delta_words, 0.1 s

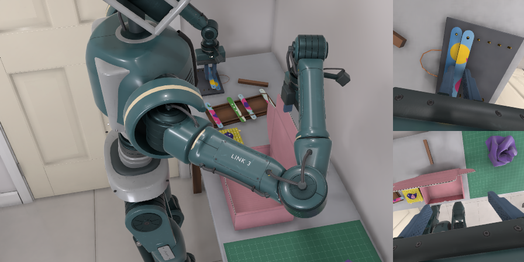R 217 754 801, 0 100 0, 23 0 -97, 110. L 20 1112 1468, 0 100 0, -98 0 -18, 17. Base. Camera 1141, -2 69 72, 100 3 0

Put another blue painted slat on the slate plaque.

R right 0 L down 2 near 1 tipaway 0 close 3 B500500500
